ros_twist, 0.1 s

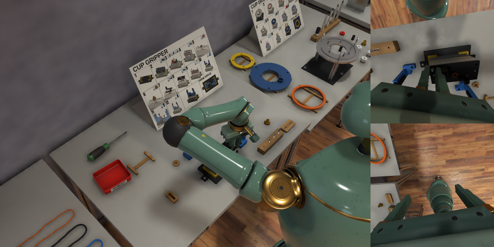R 330 -360 233, -1 0 -100, -77 -64 0, 110. L 409 208 98, 1 0 -100, -16 99 0, 15. Base. Camera -325 598 1184, 62 -17 -76, -26 -97 0

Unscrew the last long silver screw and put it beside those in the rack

right_twist: {linear: {x: 0.000, y: 0.000, z: 0.000}, angular: {x: 0.00, y: 0.00, z: 0.00}}
right_gripper: {position: 0.110}
left_twist: {linear: {x: 0.000, y: 0.000, z: 0.000}, angular: {x: 0.01, y: 0.00, z: 1.82}}
left_gripper: {position: 0.000}
cmd_vel: {linear: {x: 0.000, y: 0.000}, angular: {z: 0.00}}
